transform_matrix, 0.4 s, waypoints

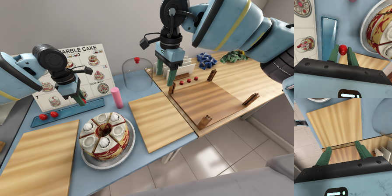R 540 -135 226, -1 1 -100, 97 25 0, 75. L 563 246 116, 1 0 -100, -97 -22 -1, 27. Base. Camera 210 -12 461, 68 -10 -72, -15 -99 0
right matrix: -0.255 0.967 -0.006 0.540 0.967 0.255 0.010 -0.135 0.011 -0.003 -1.000 0.226; gripper: 0.075
left matrix: 0.224 -0.975 0.009 0.563 -0.975 -0.224 -0.003 0.246 0.005 -0.008 -1.000 0.116; gripper: 0.027
base: 0.000 0.000 0.000

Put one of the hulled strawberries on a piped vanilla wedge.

right matrix: -0.255 0.967 -0.005 0.540 0.967 0.255 0.009 -0.135 0.010 -0.003 -1.000 0.226
left matrix: 0.224 -0.975 0.001 0.491 -0.975 -0.224 -0.006 0.170 0.006 0.001 -1.000 0.159; gripper: 0.020
